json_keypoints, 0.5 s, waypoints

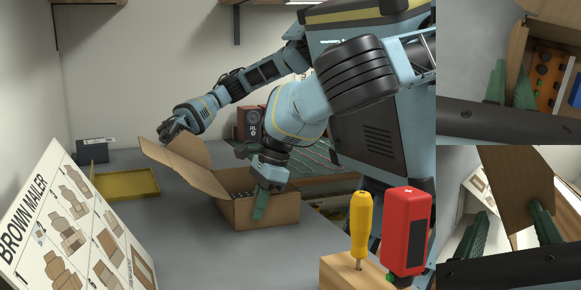R 483 -217 964, 15 99 0, -52 8 85, 52. L 379 32 861, 30 -4 -95, -13 -99 0, 9. Base. Camera 753 798 1230, -34 -91 -24, -93 36 -3
{"right": {"points": [465.3, -336.1, 964.5, 501.5, -220.2, 933.6, 464.4, -214.5, 994.5]}, "left": {"points": [342.4, 37.2, 975.1, 377.0, 18.0, 860.8, 380.9, 46.8, 860.9]}, "base": [0.0, 0.0, 0.000]}

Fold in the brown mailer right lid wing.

{"right": {"points": [466.9, -321.8, 964.2, 501.9, -205.7, 934.6, 466.4, -200.3, 993.0]}, "left": {"points": [342.0, 37.4, 975.4, 377.1, 22.1, 861.2, 380.0, 42.3, 861.2]}, "base": [0.3, -0.4, 0.000]}
